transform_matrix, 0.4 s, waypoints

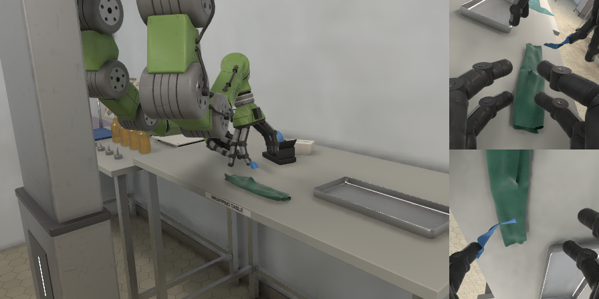R 439 -12 985, 9 -26 -96, 100 0 9, 126, tips 18 -88 140, 18 60 146, -18 49 147, -18 -54 147. L 469 125 966, -3 -97 -24, -94 -5 34, 23, tips 18 19 146, 18 -19 147, -18 -19 147, -18 19 147. Base. Camera -327 -847 1321, 59 76 -27, 78 -62 -4
right matrix: 0.025 0.996 0.086 0.439 0.966 -0.002 -0.257 -0.012 -0.256 0.090 -0.962 0.985; gripper: 0.126; thumb: 0.018 -0.088 0.140; index: 0.018 0.060 0.146; middle: -0.018 0.049 0.147; ring: -0.018 -0.054 0.147
left matrix: 0.347 -0.937 -0.031 0.469 -0.232 -0.054 -0.971 0.125 0.909 0.344 -0.237 0.966; gripper: 0.023; thumb: 0.018 0.019 0.146; index: 0.018 -0.019 0.147; middle: -0.018 -0.019 0.147; ring: -0.018 0.019 0.147
base: 0.000 0.000 0.000

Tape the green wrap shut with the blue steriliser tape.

right matrix: 0.038 0.991 0.129 0.438 0.968 -0.004 -0.251 -0.013 -0.248 0.135 -0.959 0.986; index: 0.018 0.064 0.146; middle: -0.018 0.050 0.146
left matrix: 0.043 -0.998 -0.035 0.466 -0.247 0.023 -0.969 0.111 0.968 0.051 -0.246 0.967; thumb: 0.018 0.019 0.147
